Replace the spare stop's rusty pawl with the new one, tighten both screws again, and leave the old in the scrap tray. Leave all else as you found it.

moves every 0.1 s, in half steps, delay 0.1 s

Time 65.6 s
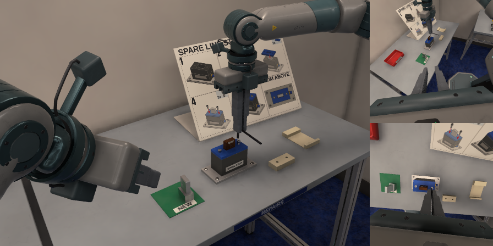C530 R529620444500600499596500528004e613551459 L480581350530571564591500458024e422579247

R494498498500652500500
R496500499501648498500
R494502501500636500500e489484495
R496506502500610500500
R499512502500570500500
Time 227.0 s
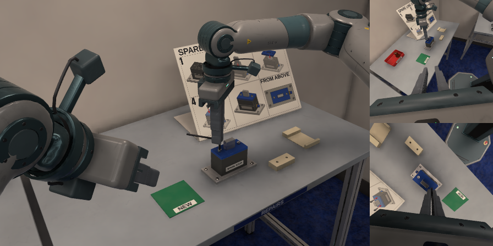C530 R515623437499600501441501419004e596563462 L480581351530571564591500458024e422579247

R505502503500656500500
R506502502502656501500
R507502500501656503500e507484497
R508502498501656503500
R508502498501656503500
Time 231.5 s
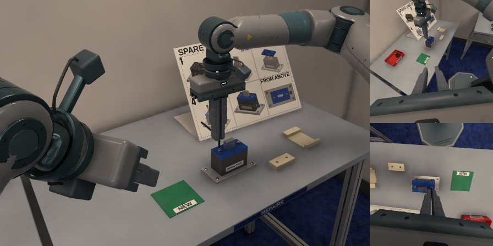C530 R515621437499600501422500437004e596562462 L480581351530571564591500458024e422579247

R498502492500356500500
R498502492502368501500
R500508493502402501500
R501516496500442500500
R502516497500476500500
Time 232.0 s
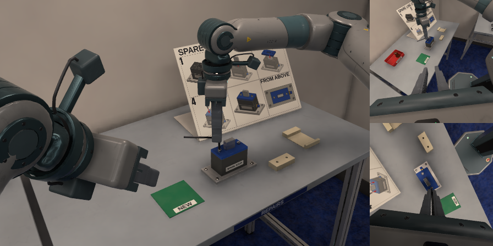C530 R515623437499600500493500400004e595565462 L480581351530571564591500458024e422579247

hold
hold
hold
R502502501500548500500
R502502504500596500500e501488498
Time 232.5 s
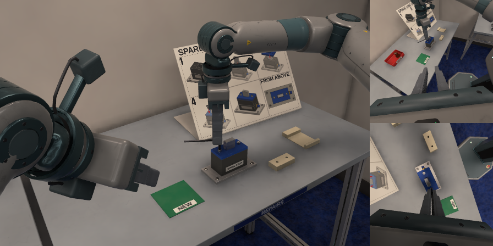C530 R515624436499600500493500400004e595566462 L480581351530571564591500458024e422579247

R504502505500636500500
R504502505500650500500
R507502504500654500500
R507502504500656500500e506488499
R508502503501656503500e508486498
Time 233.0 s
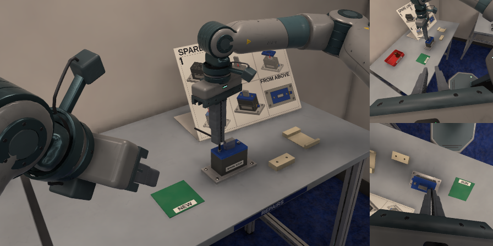C530 R515624437500600501413501451004e596563462 L480581351530571564591500458024e422579247

R507502500502656501500e508482498
R507502500502656501500
R508502498500656500500
R507502497500656500500
R506502494501656503500e504488498
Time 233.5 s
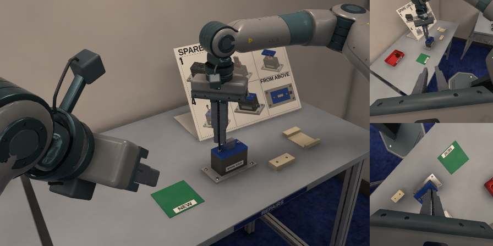C530 R516624437502600501415501553004e597560461 L480581351530571564591500458024e422579247

R504502493502656501500e502484497
R503502492502656501500e502482497
R503502492500656500500e498484496
R500502493499656502500e502484497
R498502492501656503500
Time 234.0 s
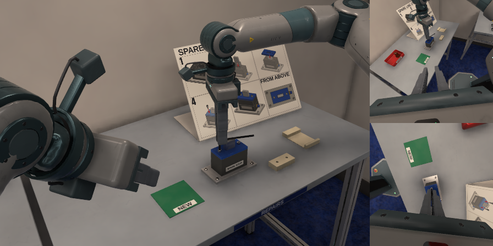C530 R516624437502600499517501599004e598556461 L480581351530571564591500458024e422579247

R497502493502656501500
R494502494502656501500
R493502496500656500500e492482494
R493502496502656501500e494478494
R492502497502656501500e494478494
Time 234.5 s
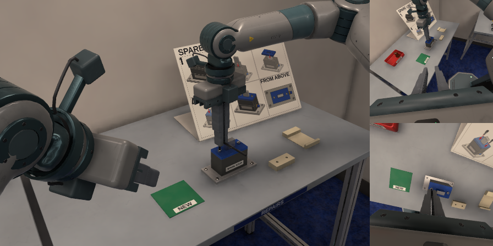C530 R516624436501600498590500543004e597553460 L480581350530571564591500458024e422579247

R493504500502656501500e494480494
R492504502502656501500
R493502503502652501500
R496494502
R499484502500536500500
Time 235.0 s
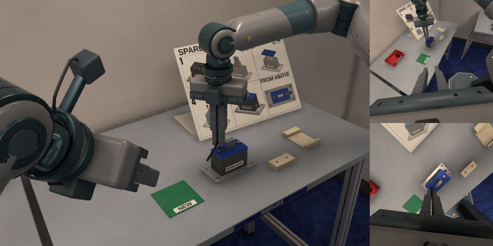C530 R515624436500600499584500445004e596549458 L480581350530571564591500458024e422579247

R503482499499460502500e501496498
R506482499499402502500
R509490497501368503500
R510496499500354500500
R509498501500350500500e498522506
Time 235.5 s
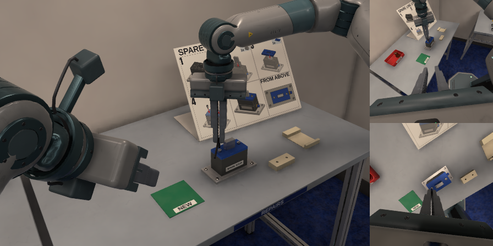C530 R516622436499600499600501500004e598550459 L480581350530571564591500458024e422579247

R508500503500348500500e497520505
R506498502500348500500e501518506
R508500503500348500500
R507498504500348500500
R504498505500348500500e497520505
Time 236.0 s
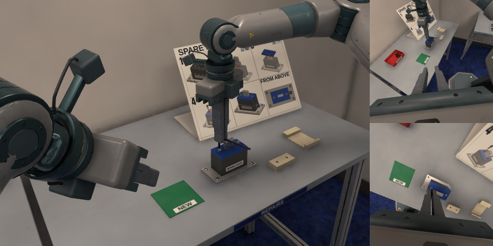C530 R516622437501600499549500587004e598555460 L480581351530571564591500458024e422579247

R504498505500348500500
R501498506500348500500
R501500506500348500500e495520504
R498500506500348500500
R497498505500348500500e493514503
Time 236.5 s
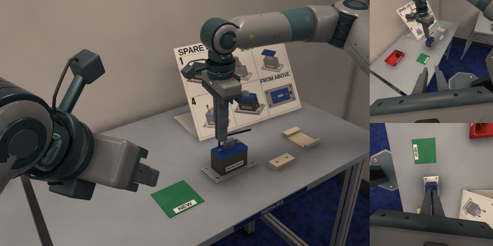C530 R516622437501600501439500579004e598558461 L480581351530571564591500458024e422579247

R496498502500348500500
R494498501500348500500
R496500499500348500500e492514502
R493500500500348500500
R494498498500348500500
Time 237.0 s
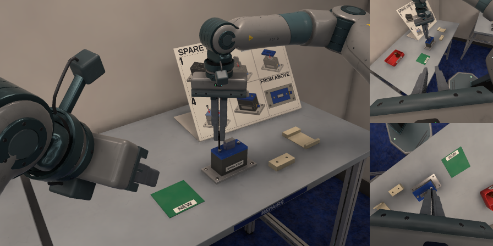C530 R515622437500600501400500496004e597561462 L480581351530571564591500458024e422579247

R495498497500346500500
R496498495500346500500e487516501
R497498493500348500500
R498500492500356500500
R498502492500368500500e492514502
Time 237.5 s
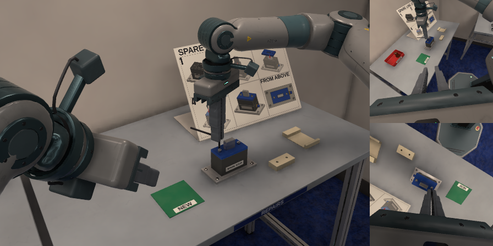C530 R515622437499600500454500411004e596565462 L480581351530571564591500458024e422579247

R500508493502402501500
R501514496
R502516497
R503510499500494500500
hold
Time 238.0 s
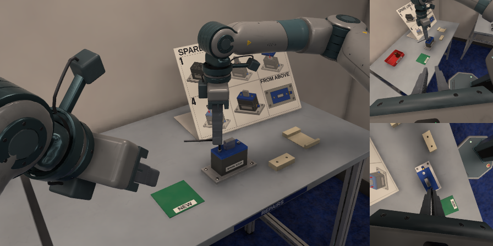C530 R515624436499600500496500400004e595567462 L480581350530571564591500458024e422579247

hold
hold
R502502501500544500500
R502502504500590500500e498494499
R503502507500628500500
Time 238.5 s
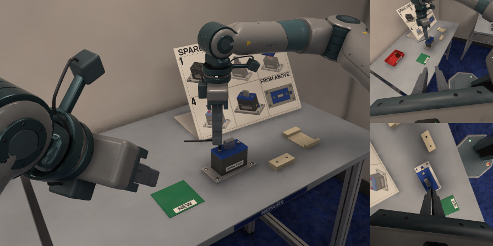C530 R515624437499600500479500402004e595566462 L480581350530571564591500458024e422579247

R504502505500640500500e506486499
R506502506500644500500
R507502504502646501500
R508502503500646500500
R506502502502646501500e506488499
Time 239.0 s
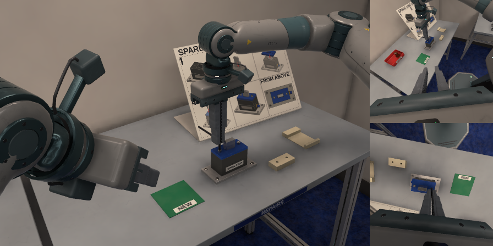C530 R515624437500600501407501463004e596564462 L480581350530571564591500458024e422579247

R507504500500646500500
R507504500502644501500
R506504499500636500500e506488499
R504504498500620500500
R504504498499584502500
